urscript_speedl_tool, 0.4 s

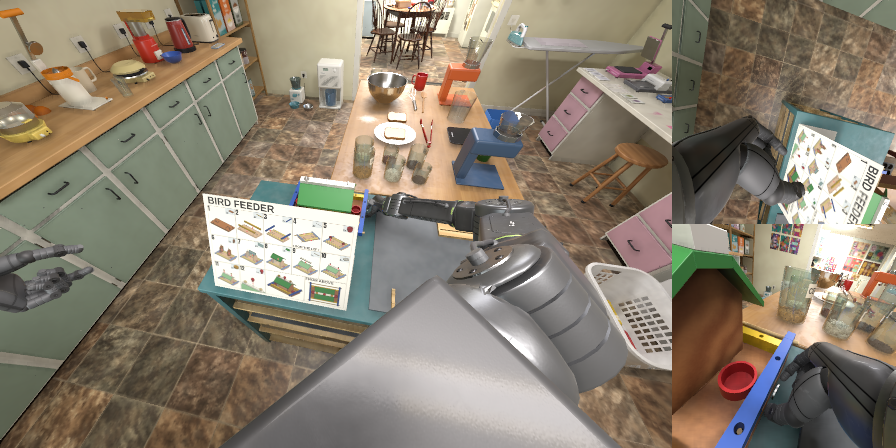R 129 671 588, -46 88 9, 20 0 98, 21, tips 13 16 104, 13 62 105, 5 36 62, -8 33 56, -18 33 50. L -424 330 178, 60 40 69, 32 -91 25, 25, tips 13 -13 105, 13 -66 106, 6 -37 62, -8 -34 56, -18 -33 50. Base. Head -35 52. Camera 685, 0 79 62, 100 0 0

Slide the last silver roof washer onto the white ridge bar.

speedl(in_tool([0.001, -0.001, 0.002, 0.00, 0.00, 0.00]), a=5) # right
rq_move(211) # right
set_thumb([0.000, 0.014, 0.000]) # right
set_index([0.000, -0.010, 0.000]) # right
set_middle([0.000, 0.000, 0.000]) # right
set_ring([0.000, 0.000, 0.000]) # right
set_little([0.000, 0.000, 0.000]) # right
speedl(in_tool([0.000, 0.000, 0.000, 0.00, 0.00, 0.00]), a=5) # left
rq_move(175) # left
set_thumb([0.000, 0.000, 0.000]) # left
set_index([0.000, 0.000, 0.000]) # left
set_middle([0.000, 0.000, 0.000]) # left
set_ring([0.000, 0.000, 0.000]) # left
set_little([0.000, 0.000, 0.000]) # left
set_base([0.000, 0.000, 0.000])
set_head([0.00, 0.00])
